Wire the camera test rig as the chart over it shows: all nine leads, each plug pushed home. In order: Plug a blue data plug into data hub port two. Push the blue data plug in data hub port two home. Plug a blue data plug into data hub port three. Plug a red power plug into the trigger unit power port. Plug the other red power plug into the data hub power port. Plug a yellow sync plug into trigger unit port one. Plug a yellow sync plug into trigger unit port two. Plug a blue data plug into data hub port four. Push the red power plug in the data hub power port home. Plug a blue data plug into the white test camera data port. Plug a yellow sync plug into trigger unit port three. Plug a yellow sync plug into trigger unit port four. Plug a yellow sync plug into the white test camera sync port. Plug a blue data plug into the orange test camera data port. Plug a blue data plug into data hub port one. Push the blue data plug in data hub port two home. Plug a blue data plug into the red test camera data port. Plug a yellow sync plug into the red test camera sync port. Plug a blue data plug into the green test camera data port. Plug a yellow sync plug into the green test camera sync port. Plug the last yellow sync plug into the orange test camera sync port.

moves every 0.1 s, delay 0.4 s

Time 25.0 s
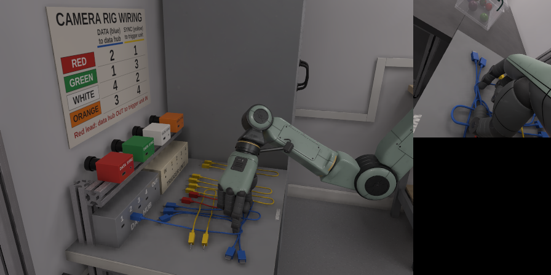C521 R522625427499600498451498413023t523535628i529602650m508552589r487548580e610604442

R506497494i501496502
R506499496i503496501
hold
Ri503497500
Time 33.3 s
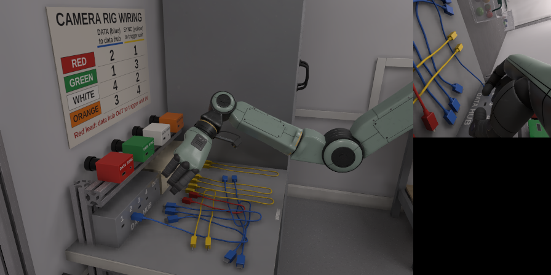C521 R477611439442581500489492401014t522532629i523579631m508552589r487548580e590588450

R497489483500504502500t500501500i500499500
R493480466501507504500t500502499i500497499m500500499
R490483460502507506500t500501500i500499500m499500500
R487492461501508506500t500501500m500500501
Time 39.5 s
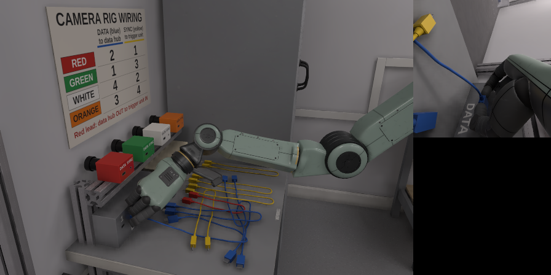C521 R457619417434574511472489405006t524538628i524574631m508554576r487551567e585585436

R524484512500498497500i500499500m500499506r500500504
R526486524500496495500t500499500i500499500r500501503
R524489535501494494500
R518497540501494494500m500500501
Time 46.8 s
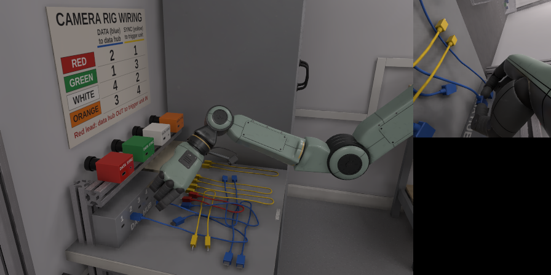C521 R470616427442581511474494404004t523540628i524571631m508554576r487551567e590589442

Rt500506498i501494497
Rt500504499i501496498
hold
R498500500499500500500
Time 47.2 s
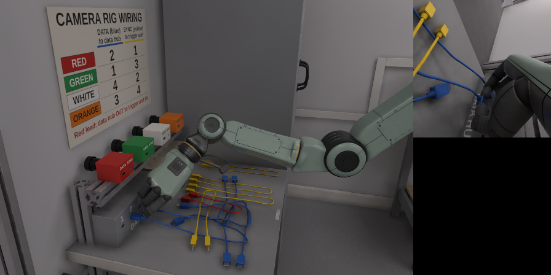C521 R464619425442580511471492405004t523540628i524571630m508554576r487551567e587586440

R497500500
R497500500
R498500500
hold
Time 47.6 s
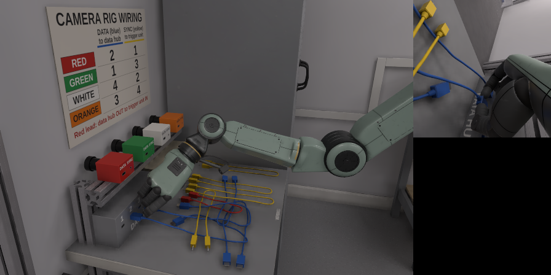C521 R464619426441580511471492405004t522539628i524571631m508554576r487551567e587586440

hold
R499501500
hold
hold
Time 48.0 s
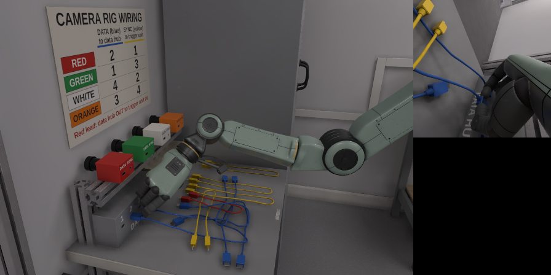C521 R463619426441580511471491405004t522539628i524571631m508554576r487551567e586585441

Rt501506498i501495497
R499500501i501494496
R499500501501501500500t501508497i501493496
R498500501t501508497i501492496
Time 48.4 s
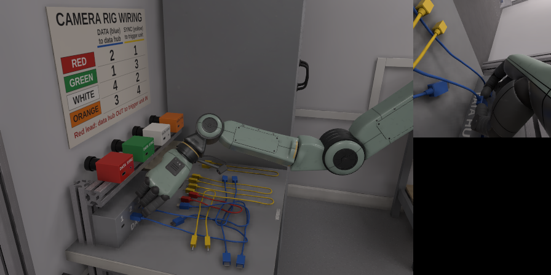C521 R463619426441580510471491405004t522539628i524571631m508554576r487551567e586585441

R496501502t501509496i501491495
R494500502
R494501502
R496501502
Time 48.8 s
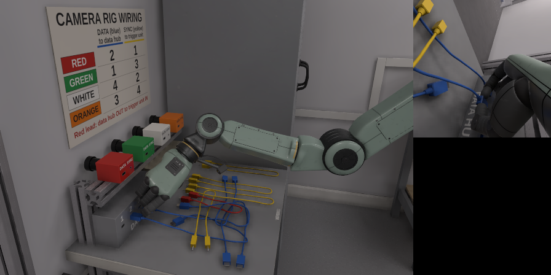C521 R462619426441580511471492405003t523540628i524571630m508554576r487551567e586585441

R497501502
hold
hold
hold
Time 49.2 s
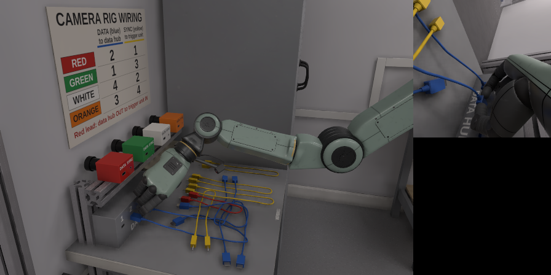C521 R461619426441580511471492405004t523540628i524571630m508554576r487551567e585583441

hold
hold
hold
R497501502501499500500t500512495i502488494
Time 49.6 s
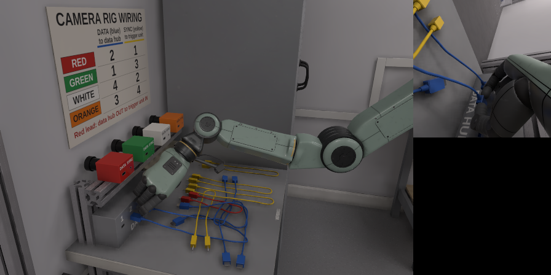C521 R461619426441580511470492405003t523540628i524571630m508554576r487551567e584583441

R495501502502499501500t502519491i504482490m500500501r500500501
R493501503t502523488i505478487
R492501504t502524487i505478486
R491501505499500501500
R489501505498500501500m500500499r500500499
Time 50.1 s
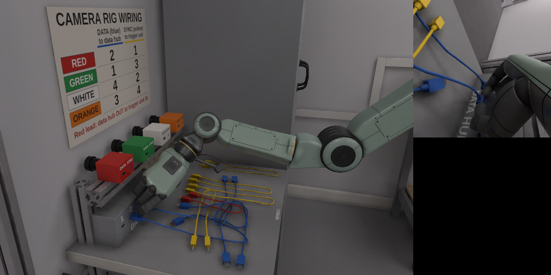C521 R461618426441580511472492404003t524540628i524571630m508554576r487551567e584583441

R488501506497501501500
R488501506497501501500
R490501505
hold
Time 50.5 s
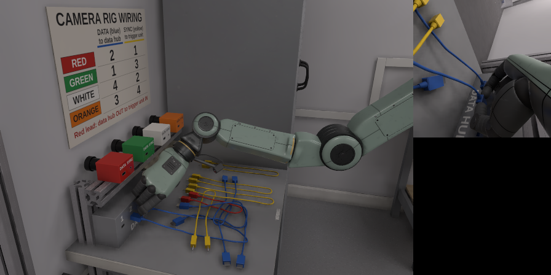C521 R460618426440579510472492404003t524540628i524571630m508554577r487551568e583582441

hold
hold
R494501504500500501500
R493501504
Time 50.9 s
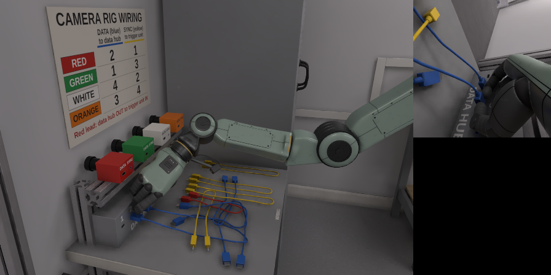C521 R458618427439579508472488405003t525540628i524571630m508554576r487551567e582580442

R492502505500500500500
hold
R493502505500500500500
hold
hold
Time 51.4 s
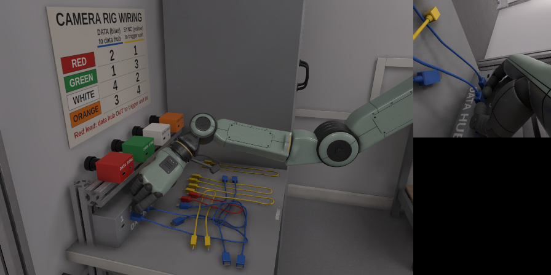C521 R458618427439579508472488405003t525540628i524571630m508554576r487551567e582580442

R499502502t500513494i502488494
R504502500t500500499i500499500
R506502499t500499500i500501500
R506501499t501498500
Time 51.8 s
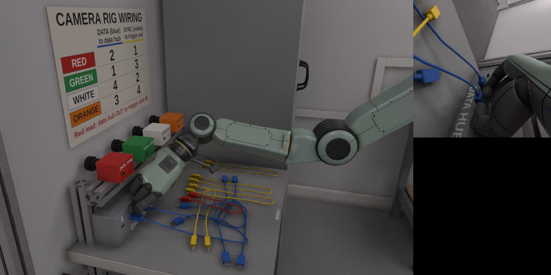C521 R457618427439579507474488404003t525540628i524571630m508554576r487551567e581579443

R505501499i500500499
R503500499t500498500i500500499
R505496499t500496500i500503499
R509493499
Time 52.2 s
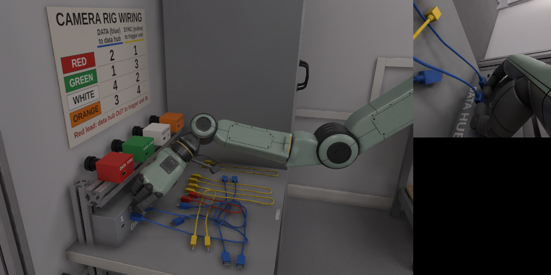C521 R458618427439579508473488405004t524539628i524572631m508554576r487551567e583581443

R516490498t500498500i500504500m500499502r500499502
R521487500t499500500m500499507r500498506
R525485510500500499500t498500501m500498509r500499507
R526483522500500498500m500499509r500499507
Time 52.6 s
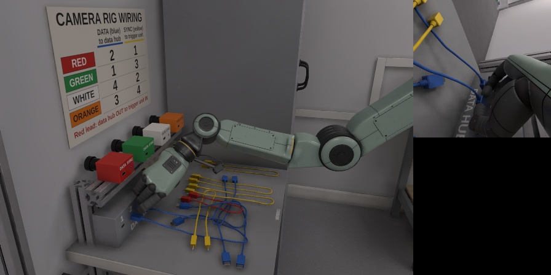C521 R460618427439579508473488405007t525537628i524574630m508554576r487551567e584583442

R524484536500500497500m500500507r500499506
R521487545501500496500t499500500r500499505
R519493550501500496500i499500501m500501503
R518499551501500496500r500500502
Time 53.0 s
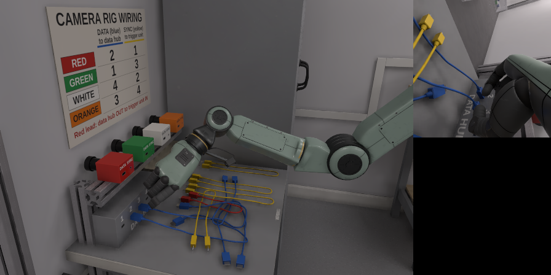C521 R469612428439579508473489404010t524535628i524578630m508552582r487550572e591590442

R518505549501501496500
R517510544500501497500
R513518532500500497500
R508522519501500498500
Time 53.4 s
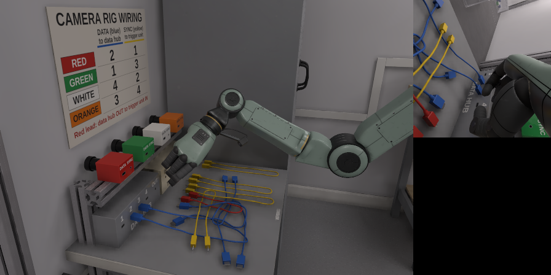C521 R479607446442581509472491404011t522535629i524578630m508552589r487549579e594591451

R503515508
hold
R500500500
hold
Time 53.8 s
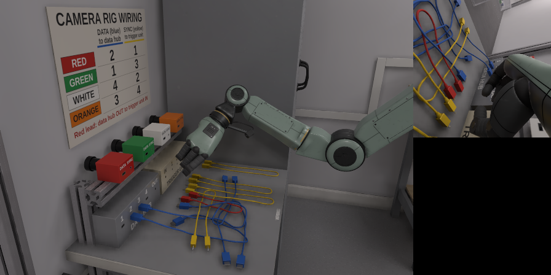C521 R487612465446584509471492404011t522535629i523578631m508553589r487549580e597591459

R499501500500501499500
R496504502498505496500
R492508503497508493500
R488513503498505495500
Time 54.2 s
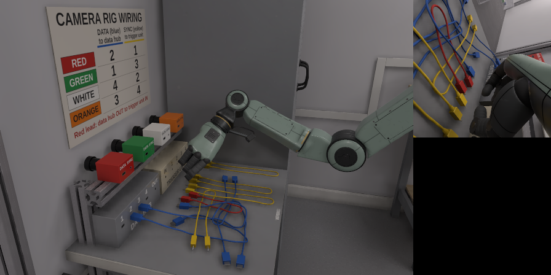C521 R487616467447584510471493405011t522535629i523578631m508553589r487549580e598592459

R484516502500502498500
R484516500502501499500
R486515498503500499500
R492514498
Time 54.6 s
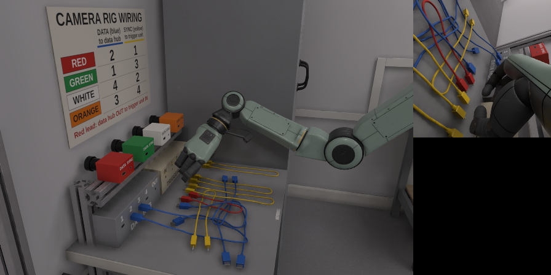C521 R485619468453588512464493407011t522535629i523578631m508553589r487549580e596590459

R498511499501500500500
R506507498
R512502496
R515500494
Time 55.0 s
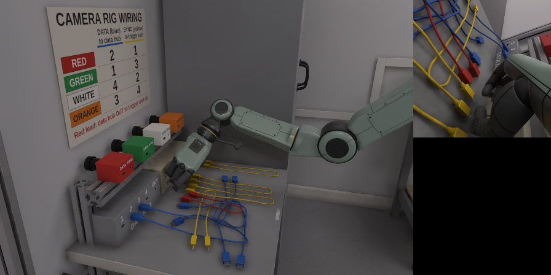C521 R479626468456589514463496407011t522535629i523578631m508553589r487549580e591586459

R515501494
R514501494
R514501495
R515501495t501500500
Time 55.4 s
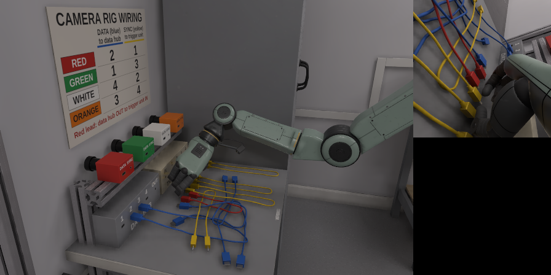C521 R482628466456588515462496407011t522535629i523578631m508553589r487549580e593588458

R513500495
R506499497
R498497501500500500500
R491498504499500501500
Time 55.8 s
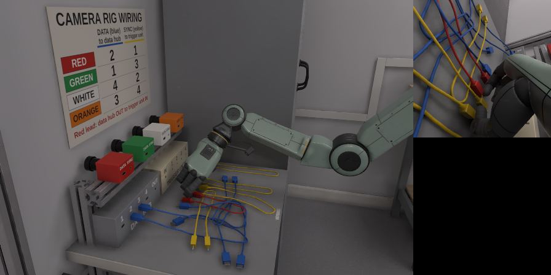C521 R488628464456588515462496407011t522535629i523578631m508553589r487549580e599594456

R488501506497500501500
R491504504
R497506501
R500504499
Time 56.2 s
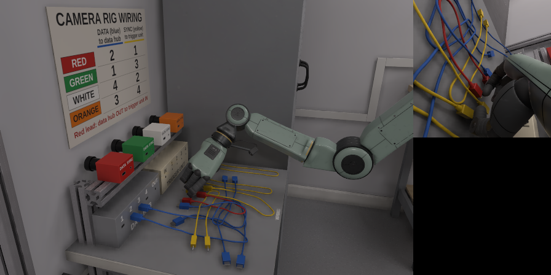C521 R490628463455588515462496407011t523535629i523578631m508553589r487549580e601596455

hold
hold
Rt500503501i500496500
Rt500504501i501495500
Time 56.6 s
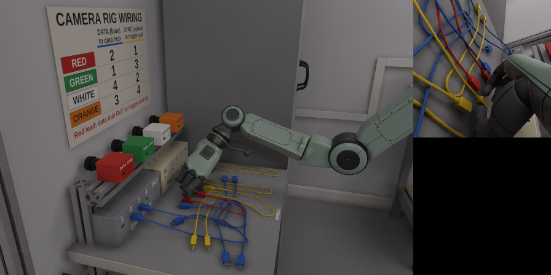C521 R487629465455588512462494408011t522535628i523578631m508553589r487549580e599593457

Ri501494500
Ri501494500
Rt501501500i501495500
Rt501501500i501495500
Rt500502500i500495500
Rt500504500i500495500
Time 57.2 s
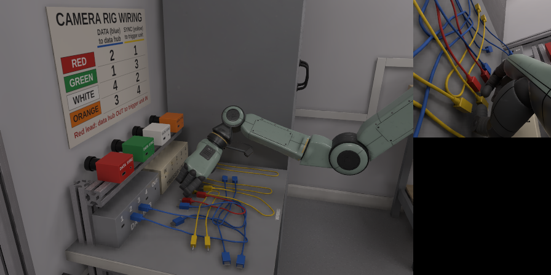C521 R487629464455588512462494408006t522539629i524574631m508553589r487549580e599593457

R500503501500500500500t500501499i500499499
R500503501t501504497i501496497m500500498r500500498
Rt502508495i502492495m500500496r500500496
Rt502509496i502491496
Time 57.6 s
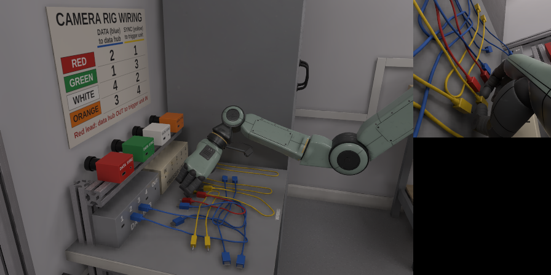C521 R487629464455588512463493408002t522540629i525569631m508553589r487549580e599593457

Rt501509497m500500496r500500496
Ri501491496m500500496r500500497
Ri501490496m500500496r500500497
Rm500500496r500501497
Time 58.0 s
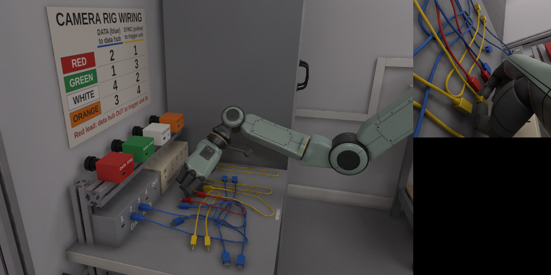C521 R486629464454588512463493408000t522541627i525568630m508553588r487549578e599593457

hold
Ri502490495m500500496r500501497
hold
R500500501m500500497r500501497
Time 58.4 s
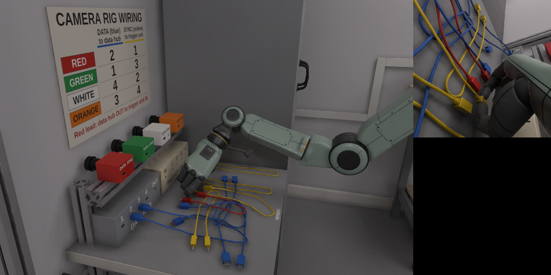C521 R487629464454588512463493408000t522542628i525568630m508553582r487549574e599593457

R500494501m500501498
R501486501500501500500t501508497i501492496m500501498r500501498
R505480501500502500500t501505498i501495497r500501498
R511478503499505500500t501504499i501496498
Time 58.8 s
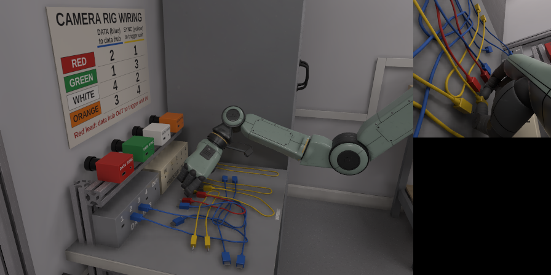C521 R487629464454588512463493408000t522542628i525568630m508553578r487550570e599593457

R518477505499509499500
R525479507499512498500i501495497
R529482508499514498500t501505498i501494497r500500501
R531487509499515499500t501507497i501493496
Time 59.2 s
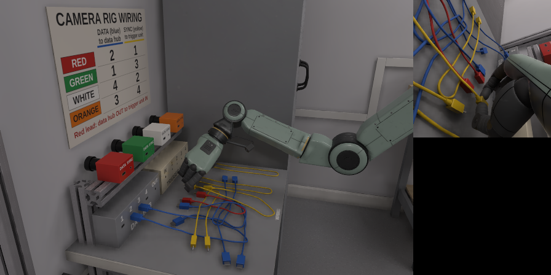C521 R488624465455588513461493408000t522541628i524568631m508554576r487551568e599593457

R533493510499516499500i501492496
R535498510500517499500t501509496i502491495
R536500510500517499500t501510496
R536501510500517500500
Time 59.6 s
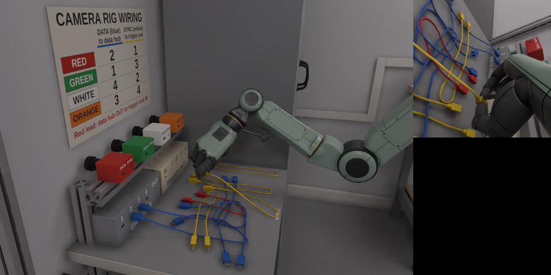C521 R498614468459589519446493416000t522541629i525568631m508554576r487552567e607599455

R536501511501518500500
R535501511501518500500
R535502510501517501500
R534506510502516502500
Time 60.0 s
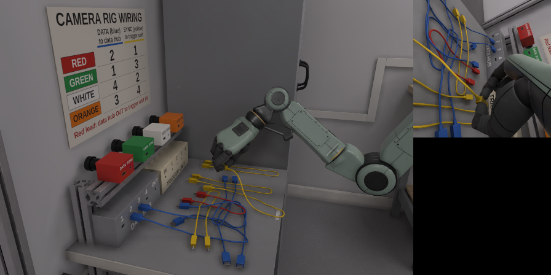C521 R514612473465590528426492433000t522542628i525567631m508554576r487552568e619607451

R532512509502515502500
R529518509502514501500
R526522508502513501500
R521522506502510501500
